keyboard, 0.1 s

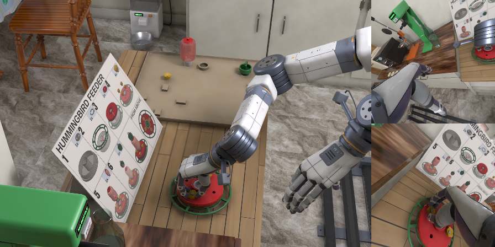R 19 1050 914, -3 100 1, -98 -3 22, 16, tips 15 31 124, 23 61 125, 6 62 125, -10 43 56, -22 42 51. L 268 827 721, 0 100 0, 94 0 35, 96, tips 15 12 123, 21 -106 124, 4 -106 125, -13 -107 122, -28 -104 102. Base. Camera 1099, 0 66 75, 100 0 0

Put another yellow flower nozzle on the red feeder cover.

R> r1 thumb 0 -7 2 index 1 4 1 middle 0 4 1
